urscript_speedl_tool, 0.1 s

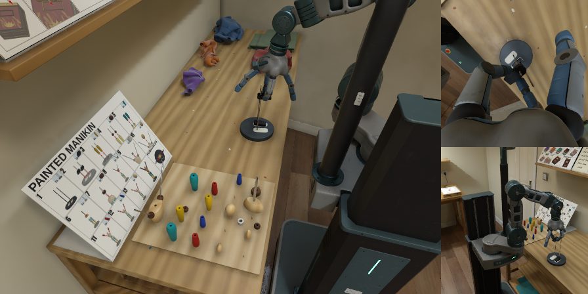R 164 567 893, -13 99 1, 8 0 100, 19, tips 0 -20 158, 103 0 153, 0 19 157, -102 0 154. Base. Camera 758, 0 68 73, 100 0 0

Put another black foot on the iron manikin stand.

speedl(in_tool([-0.009, 0.001, 0.074, 0.00, 0.00, 0.00]), a=5)
rq_move(248)
set_thumb([0.000, 0.000, 0.000])
set_index([0.000, 0.000, 0.000])
set_middle([0.000, 0.000, 0.000])
set_ring([0.000, 0.000, 0.000])
set_base([0.000, 0.000, 0.00])
